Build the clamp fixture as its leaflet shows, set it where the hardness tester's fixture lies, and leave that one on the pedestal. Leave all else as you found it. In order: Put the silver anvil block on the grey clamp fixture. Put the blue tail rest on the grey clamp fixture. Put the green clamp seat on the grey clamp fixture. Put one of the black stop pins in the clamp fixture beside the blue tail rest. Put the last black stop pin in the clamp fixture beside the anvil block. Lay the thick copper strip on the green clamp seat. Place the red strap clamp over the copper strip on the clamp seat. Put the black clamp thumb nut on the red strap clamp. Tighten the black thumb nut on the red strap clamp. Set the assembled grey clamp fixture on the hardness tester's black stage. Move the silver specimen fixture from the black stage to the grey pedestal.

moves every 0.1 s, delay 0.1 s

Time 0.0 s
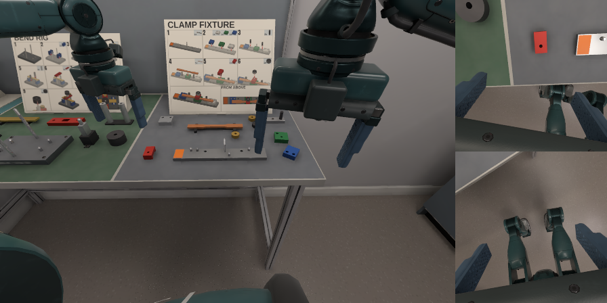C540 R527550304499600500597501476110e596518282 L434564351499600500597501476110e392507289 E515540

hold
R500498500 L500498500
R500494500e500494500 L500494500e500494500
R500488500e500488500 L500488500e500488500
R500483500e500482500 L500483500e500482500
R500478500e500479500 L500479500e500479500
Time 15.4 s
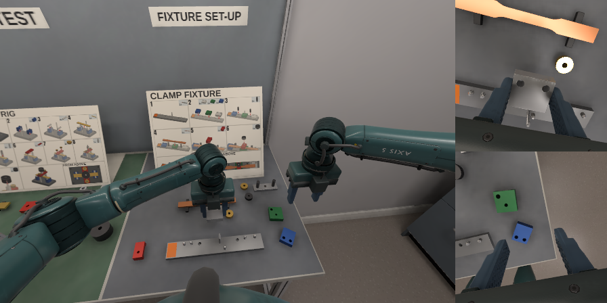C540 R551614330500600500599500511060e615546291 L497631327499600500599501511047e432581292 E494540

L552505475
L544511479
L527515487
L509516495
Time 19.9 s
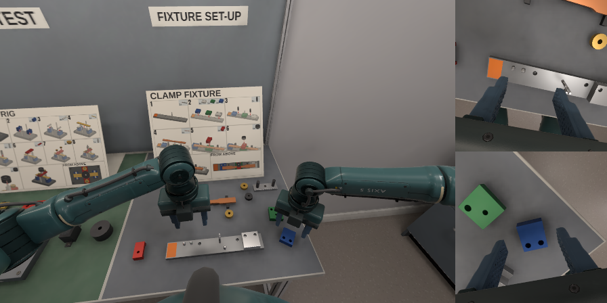C540 R546637321500600500588500453065e612557293 L470619316501600500599499512059e401577281 E494540

L435485501
L435485502
L439487502500500500500e464478468
L446490502
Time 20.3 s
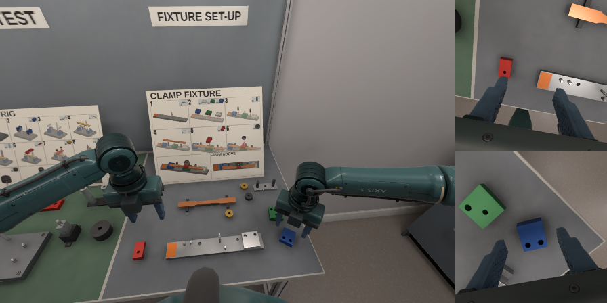C540 R546637321500600500588500453065e612557293 L443613317500600500599500511059e384569268 E494540

L464500501
L483509500
L494508500500500501500
hold
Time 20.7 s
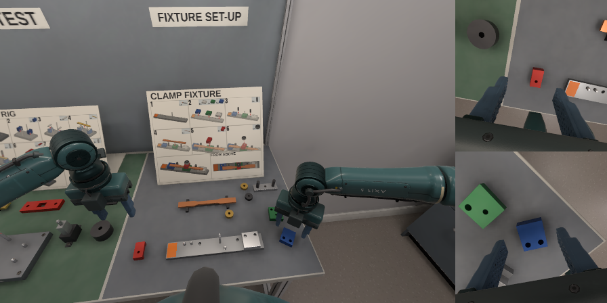C540 R546637321500600500588500453065e612557293 L430614317500600500599500511059e379567262 E494540

L500501500
hold
hold
R499501500500500500490
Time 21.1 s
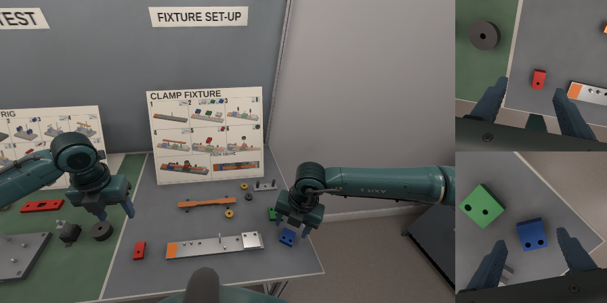C540 R546637321500600500588500453065e612557293 L430614317500600500599500511059e379567262 E494540

R499505498
R498510497500499500500
R498515497
R498518497500499500500
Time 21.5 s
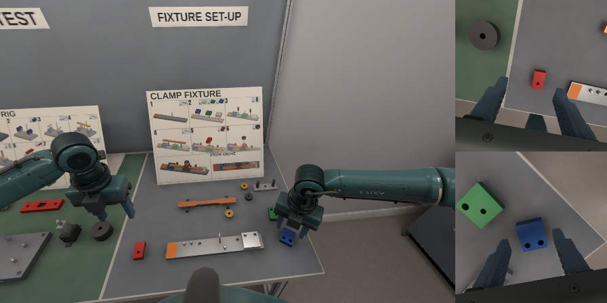C540 R545640320500600500589500454055e611559293 L430614317500600500599500511059e379567262 E494540

R500517498
R500514499
R500507500
R500503500
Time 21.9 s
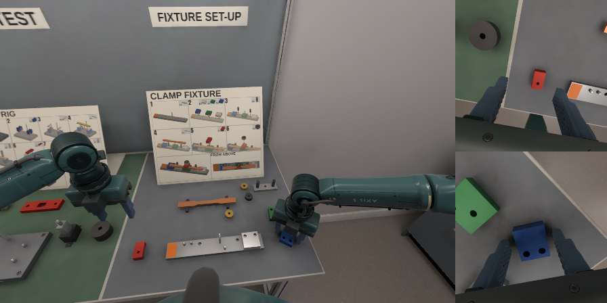C540 R545646319500600500589500454055e610562293 L430614317500600500599500511059e379567262 E494540

hold
R500500500500499500460
R500500500500499500460
R500500500500500500460
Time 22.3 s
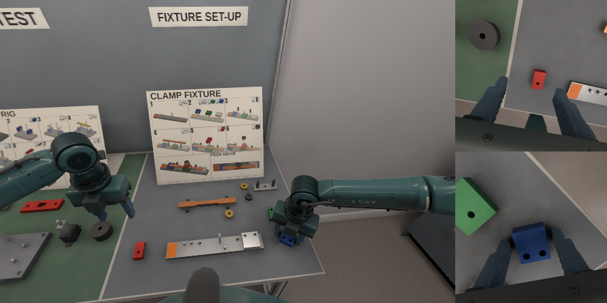C540 R545646319500600500589500455045e610562293 L430614317500600500599500511059e379567262 E494540

R500500500500501500460
hold
hold
hold
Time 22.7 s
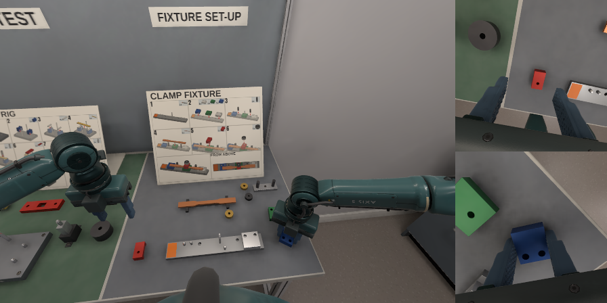C540 R545646319500600500589500454037e610562293 L430614317500600500599500511059e379567262 E494540

hold
R500491500
R499479500
R495462500
R489454498500503500500e501480505
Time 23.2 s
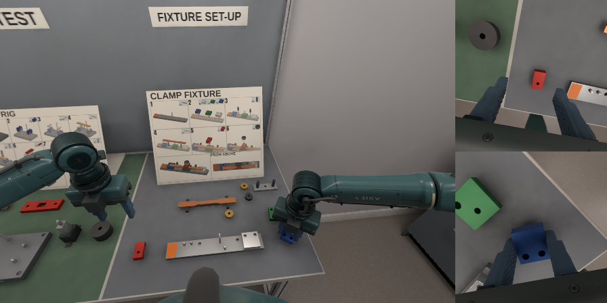C540 R545641319500600500589500454037e610560293 L430614317500600500599500511059e379567262 E494540

R481462498500517500500
R473479497500532499500
R465494496500540500500
R460498496501542500500
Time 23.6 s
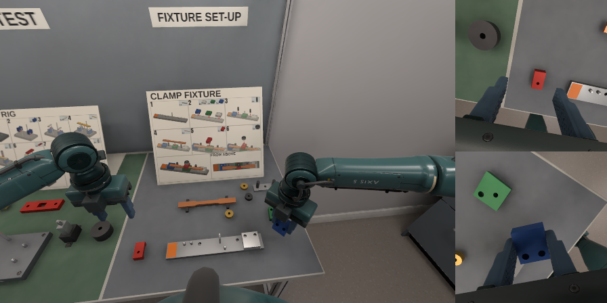C540 R534628318500600500566500424037e605557299 L430614317500600500599500511059e379567262 E494540

R458499496501542500500
R459500495501542500500
R459500496501541500500
R459500496501541501500
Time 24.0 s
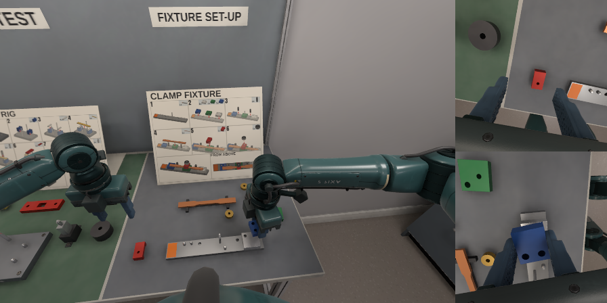C540 R516628316500600500511500401037e591563306 L430614317500600500599500511059e379567262 E494540

R459499496501541501500
R460499495501542500500
R459500495501542500500e460509509
R458500496501542500500e460510506
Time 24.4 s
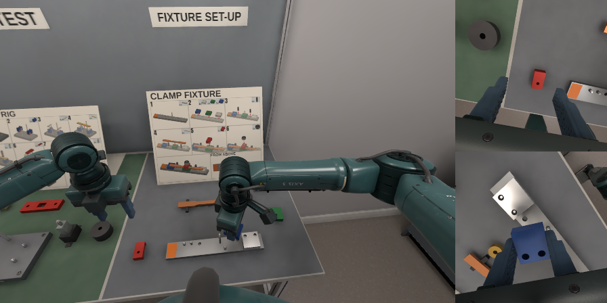C540 R499627313500600500453500412037e574568310 L430614317500600500599500511059e379567262 E494540

R459499496501541501500
R460499495500541501500
R461500495500542500500
R462503496501540500500 L500500500
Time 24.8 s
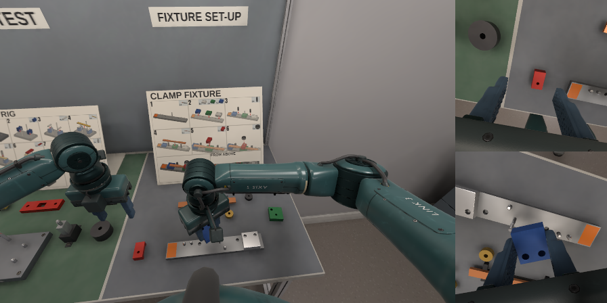C540 R484627312500600500415500447037e562572311 L430614317500600500599500511059e379567262 E494540

R468512496501533500500
R475522497501524500500
R486526498500513501500
R495522500
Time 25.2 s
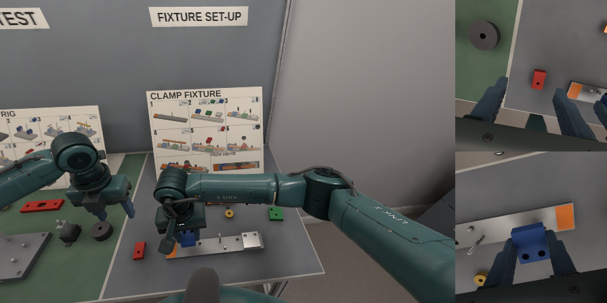C540 R472635310500600500401500488037e547578307 L430614317500600500599500511059e379567262 E494540

R500513500
hold
hold
hold
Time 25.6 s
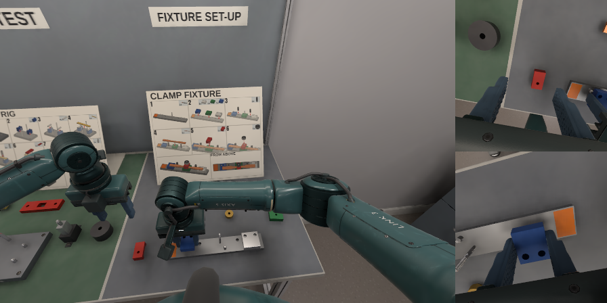C540 R472638310499600500401499489037e547580306 L430614317500600500599500511059e379567262 E494540

R500500500500500499500
R500501499
R499503498
R498504497501499500500
R498504497501498500500
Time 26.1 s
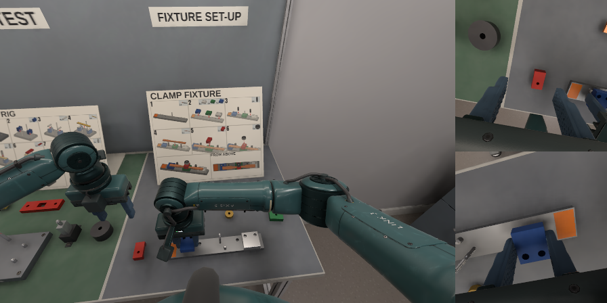C540 R471639310500600500401500489037e547580306 L430614317500600500599500511059e379567262 E494540

R499505497
R500506499
R500506500
R500506500
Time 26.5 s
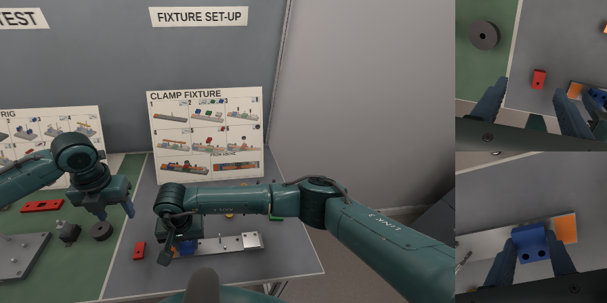C540 R471641309500600501401500487037e546581305 L430614317500600500599500511059e379567262 E494540

R500506500
R500506500
R500505500
hold
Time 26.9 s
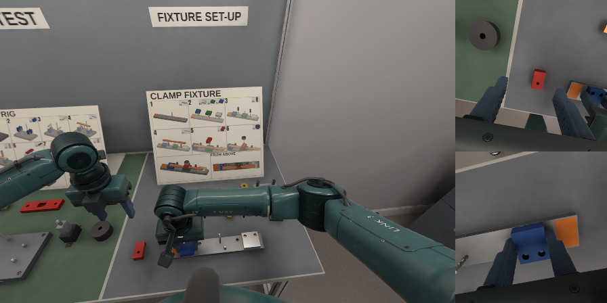C540 R471643309500600500401500487037e546582305 L430614317500600500599500511059e379567262 E494540

R501504500500500499500
hold
hold
R500500500500500500500
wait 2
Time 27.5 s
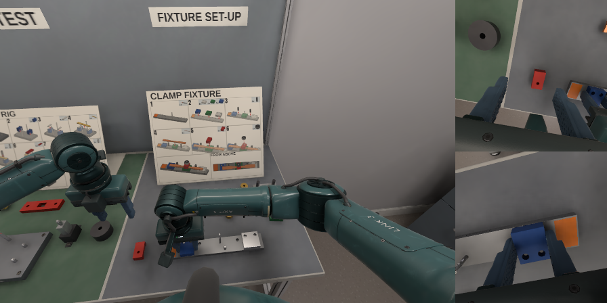C540 R471643309500600500401500487037e546581305 L430614317500600500599500511059e379567262 E494540

hold
R500500500500500500514
R500500500500500500512
hold
hold
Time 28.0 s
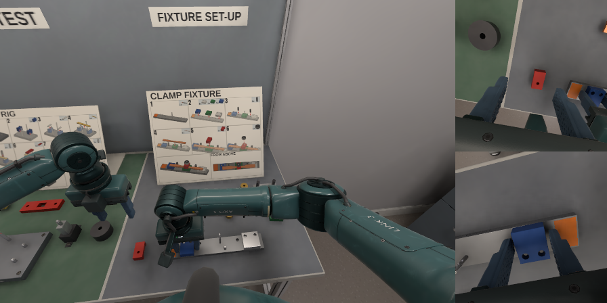C540 R471643309500600500401500487049e546581305 L430614317500600500599500511059e379567262 E494540

hold
R500495500
R501488500500500499521
R506473503
R513463505500501500500
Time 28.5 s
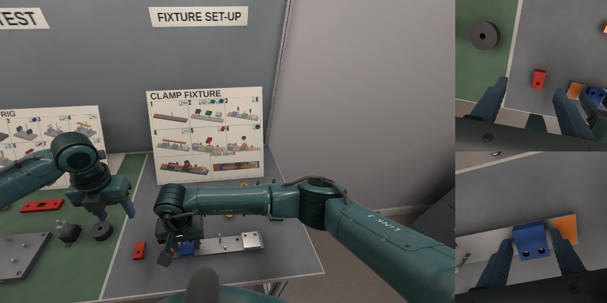C540 R471640309501600500401501487055e547579306 L430614317500600500599500511059e379567262 E494540

R529468513500502500500
R546484520500503500500
R556494525500504500500
R558498525500504500500
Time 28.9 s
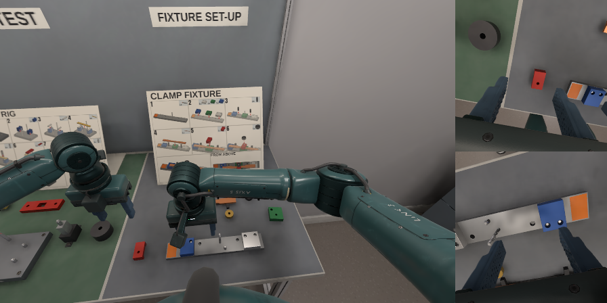C540 R485629315500600501400500490070e564575309 L430614317500600500599500511059e379567262 E494540

R556499524499504500500
R557499524499504499500
R557499525500504500500
R557498525500504500500
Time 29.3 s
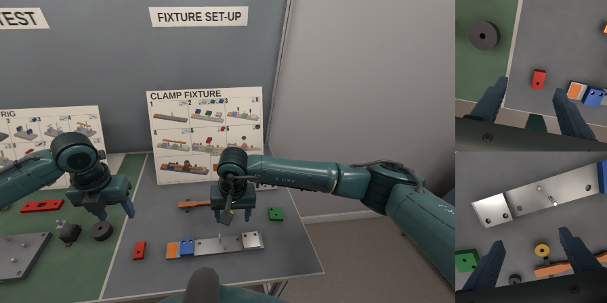C540 R509628326500600500400500496070e584571306 L430614317500600500599500511059e379567262 E494540

R557498524500504500500
R556499524500504499500
R549508521500503499500
R540517517500503500500
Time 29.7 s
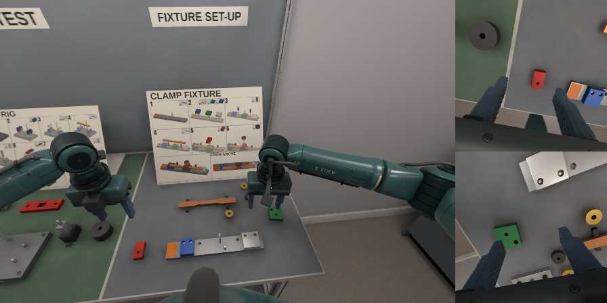C540 R532628336501600500400501502070e599568299 L430614317500600500599500511059e379567262 E494540

R524522510
R509520504
R501512501
hold
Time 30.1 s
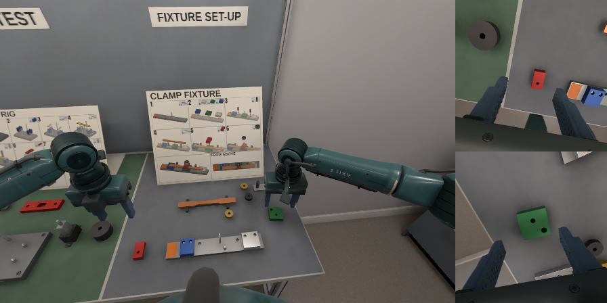C540 R541636340500600500400500504070e601570297 L430614317500600500599500511059e379567262 E494540

hold
R498505498500499500490
R496511496
R495517495500498500500
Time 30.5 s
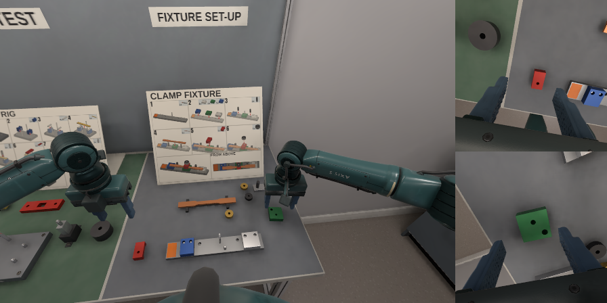C540 R540638340500600500400500503061e601571297 L430614317500600500599500511059e379567262 E494540

R496519496
R498518497
R500514499
R500508500
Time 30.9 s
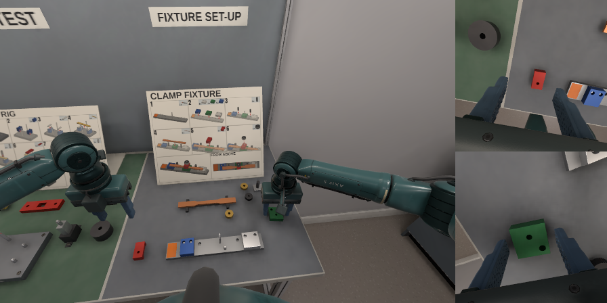C540 R539645338501600500400501501060e600574296 L430614317500600500599500511059e379567262 E494540

hold
hold
R500500500500500500460
R500500500500500500460
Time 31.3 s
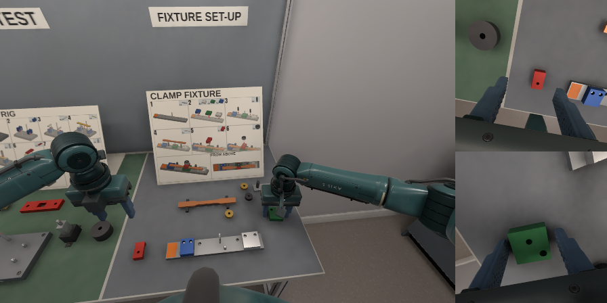C540 R539646338500600500400500501060e599574296 L430614317500600500599500511059e379567262 E494540

R500500500500500500460
R500500500500500500460
R500500500500500500490
R500500500500500500490
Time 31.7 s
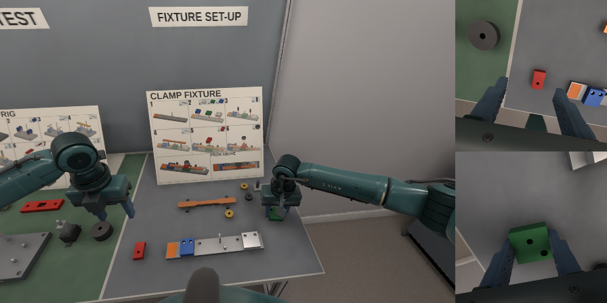C540 R539646338501600500400501501043e599574296 L430614317500600500599500511059e379567262 E494540

R500500500500500500490
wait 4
R500491500
R499482500500499501500
R494474498500493501500
R490473494499485500500
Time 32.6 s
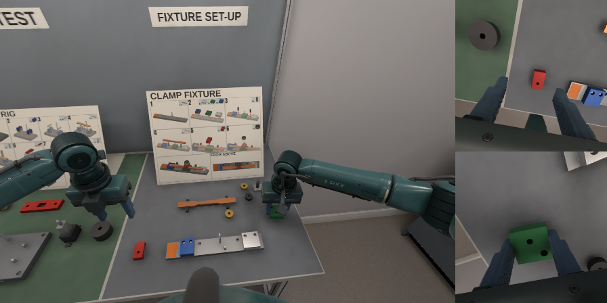C540 R538640338500600500400500498043e600572297 L430614317500600500599500511059e379567262 E494540

R486479492499474500500
R485489491499465500500
R484494491500461500500
R482495490500460500500
